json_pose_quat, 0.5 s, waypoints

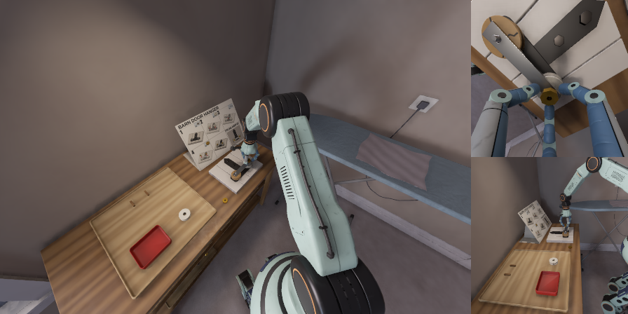R 553 -139 81, -1 -1 -100, 72 -69 0, 36, tips 0 -26 146, 22 13 147, -23 13 146. Base. Camera 43 177 790, 60 -27 -75, -42 -91 0
{"arm": {"position": [0.553, -0.139, 0.081], "rotation": [0.002, 0.920, 0.392, -0.007], "gripper": 0.036, "thumb": [0.000, -0.026, 0.146], "index": [0.022, 0.013, 0.147], "middle": [-0.023, 0.013, 0.146]}, "base": [0.000, 0.000, 0.000]}

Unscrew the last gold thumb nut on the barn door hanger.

{"arm": {"position": [0.552, -0.139, 0.081], "gripper": 0.010, "thumb": [0.000, -0.016, 0.144], "index": [0.009, 0.005, 0.143], "middle": [-0.011, 0.006, 0.143]}}
